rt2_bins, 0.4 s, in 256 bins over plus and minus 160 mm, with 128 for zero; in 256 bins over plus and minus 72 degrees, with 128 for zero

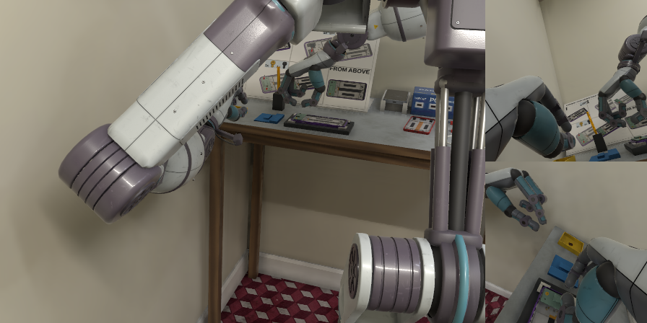R 617 255 869, -4 4 -100, 25 97 3, 2, tips 24 42 134, 27 74 135, 9 54 92. L 519 407 887, 88 -31 -36, -41 -10 -91, 0, tips 22 -45 154, 25 -71 155, 9 -55 93. Base. Camera -817 214 1254, 92 13 -37, 15 -99 3

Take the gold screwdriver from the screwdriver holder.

0 128 128 136 128 128 128 251 128 128 128 128 128 128 128 128 128 128 128 128 128 128 128 254 128 128 128 128 128 128 128 128 128 128 128 128
